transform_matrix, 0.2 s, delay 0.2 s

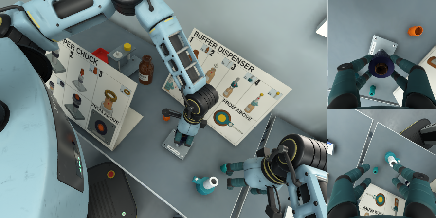R 482 -226 204, 0 0 -100, -83 56 0, 48, tips 19 -32 131, 19 32 131, -19 32 131, -19 -32 131. L 439 -12 104, 0 0 -100, 65 76 0, 34, tips 19 25 130, 19 -25 131, -19 -25 130, -19 25 131. Base. Camera 195 -188 695, 32 43 -85, 89 -43 12
right matrix: -0.561 -0.828 0.000 0.482 -0.828 0.561 0.000 -0.226 0.000 0.000 -1.000 0.204; gripper: 0.048; thumb: 0.019 -0.032 0.131; index: 0.019 0.032 0.131; middle: -0.019 0.032 0.131; ring: -0.019 -0.032 0.131
left matrix: -0.762 0.648 0.000 0.439 0.648 0.762 0.000 -0.012 0.000 0.000 -1.000 0.104; gripper: 0.034; thumb: 0.019 0.025 0.130; index: 0.019 -0.025 0.131; middle: -0.019 -0.025 0.130; ring: -0.019 0.025 0.131
base: 0.000 0.000 0.000

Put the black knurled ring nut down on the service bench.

right matrix: -0.561 -0.828 0.001 0.482 -0.828 0.561 0.000 -0.226 0.000 -0.001 -1.000 0.204
left matrix: -1.000 0.028 0.000 0.438 0.028 1.000 -0.001 -0.011 0.000 -0.001 -1.000 0.108; gripper: 0.019; thumb: 0.018 0.004 0.122; index: 0.019 0.007 0.116; middle: -0.019 0.006 0.117; ring: -0.019 -0.007 0.116
